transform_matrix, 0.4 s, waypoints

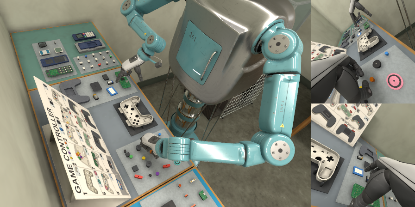R 329 -161 69, 0 1 -100, 95 -31 0, 72, tips 15 -12 123, 15 105 124, 6 44 74. L 417 191 27, 0 0 -100, -24 97 0, 7, tips 18 -31 106, 18 -63 107, 6 -43 74. Base. Camera 687 462 756, -44 -49 -76, -84 52 15
right matrix: 0.312 0.950 0.002 0.329 0.950 -0.312 0.007 -0.161 0.008 0.000 -1.000 0.069; gripper: 0.072; thumb: 0.015 -0.012 0.123; index: 0.015 0.105 0.124; middle: 0.006 0.044 0.074
left matrix: -0.971 -0.238 -0.003 0.417 -0.238 0.971 -0.002 0.191 0.003 -0.001 -1.000 0.027; gripper: 0.007; thumb: 0.018 -0.031 0.106; index: 0.018 -0.063 0.107; middle: 0.006 -0.043 0.074
base: 0.000 0.000 0.000

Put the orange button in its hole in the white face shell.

right index: 0.015 0.106 0.124
left matrix: -0.971 -0.238 -0.003 0.408 -0.238 0.971 -0.002 0.190 0.003 -0.001 -1.000 0.013; gripper: 0.008; middle: 0.007 -0.043 0.075
